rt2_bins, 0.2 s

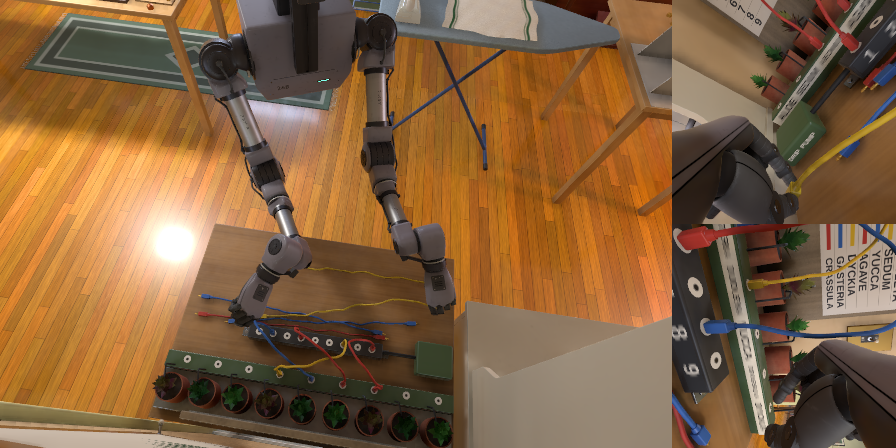R 629 -333 110, -6 -74 -67, 96 -23 17, 11, tips 15 28 125, 22 64 126, 5 44 74, -11 40 66, -27 38 59. L 751 213 66, 29 27 -92, -92 33 -19, 0, tips 14 -35 123, 21 -55 125, 5 -44 63, -12 -43 56, -28 -41 51. Base. Camera 978 -195 1158, -46 16 -87, 28 96 3

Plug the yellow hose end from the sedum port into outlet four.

0 128 128 128 128 128 128 226 128 128 128 128 128 128 128 128 128 128 128 128 128 128 128 137 110 128 128 128 126 255 128 128 128 128 128 128 128 128 128 128 128 128 128 128 128 122 136 132
